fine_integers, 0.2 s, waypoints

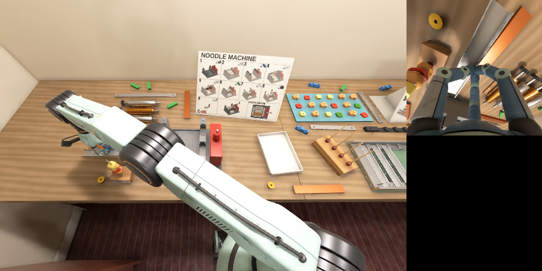R 369 605 78, 0 0 -100, 100 1 0, 0, tips 0 -8 143, 6 4 143, -4 4 143. Base. Head 0 57. Camera 37 210 696, 54 0 -84, 0 -100 0
36903,60494,7824,-22069,-22290,-7,0,0,-771,14306,552,405,14291,-422,403,14329,0,0,0,13,10016

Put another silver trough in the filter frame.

36870,60538,8031,-22072,-22291,39,3616,0,1754,12464,-2539,-1489,11095,2662,-1553,11083,-3,-4,0,17,10013
